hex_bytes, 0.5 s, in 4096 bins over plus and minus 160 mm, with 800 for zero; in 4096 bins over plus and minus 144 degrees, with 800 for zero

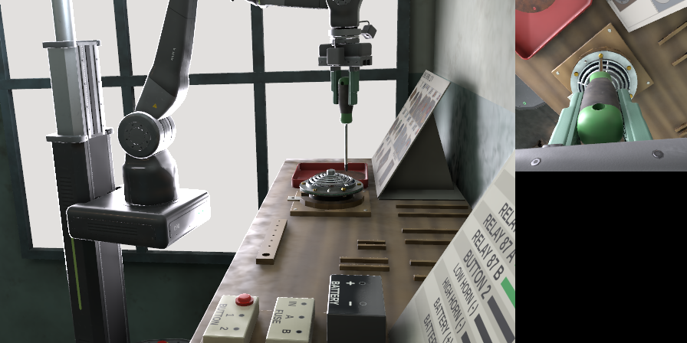R 189 145 1280, 0 100 0, 74 0 -68, 31. Base. Camera 378, -1 23 97, 100 4 0

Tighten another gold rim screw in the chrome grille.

8208097E48048025F2CE0800800800
